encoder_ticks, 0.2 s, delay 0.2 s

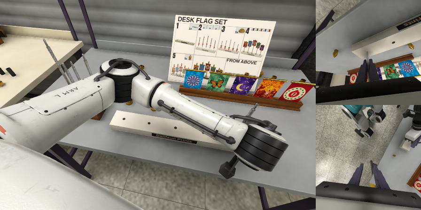R joints 134 80 -98 121 -64 115 -73, 300 -361 269, 0 0 -100, 87 50 0, 38. L joints 76 1 -94 101 31 -92 94, 496 -92 75, 70 -9 -71, 12 99 0, 9. Torso joints 277. Base. Head 25 48. Camera 141 33 485, 61 28 -74, 42 -91 0
3577,2962,927,3428,1325,3361,1216,38,2918,2062,982,3203,2400,1002,3113,9,277,0,0,2048,2332,2593

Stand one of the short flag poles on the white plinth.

3577,2962,927,3428,1326,3361,1216,38,2919,2062,984,3203,2402,1001,3112,36,277,0,0,2048,2331,2592
